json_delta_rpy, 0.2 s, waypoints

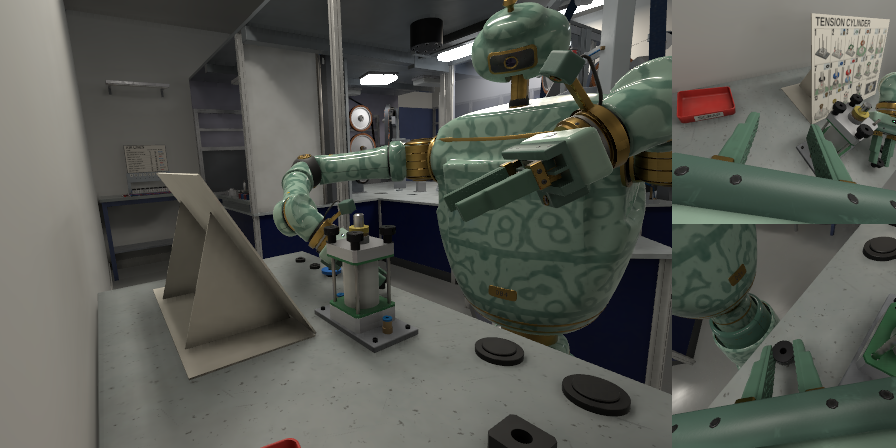R 385 -147 890, -48 63 -61, 79 61 1, 22. L 537 118 1071, 61 -66 -43, -74 -68 0, 56. Base. Camera 893 317 1125, -64 -74 -18, -75 66 -5

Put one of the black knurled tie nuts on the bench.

{"right": {"position": {"x": 0.0, "y": 0.0, "z": -12.4}, "rotation": {"roll": -0.1, "pitch": 0.1, "yaw": 0.0}, "grip": 0.00}, "left": {"position": {"x": -0.1, "y": 1.1, "z": -0.7}, "rotation": {"roll": -0.3, "pitch": 0.4, "yaw": 0.4}}, "base": {"forward": -0.2, "left": 0.1, "turn_left": 0.0}}
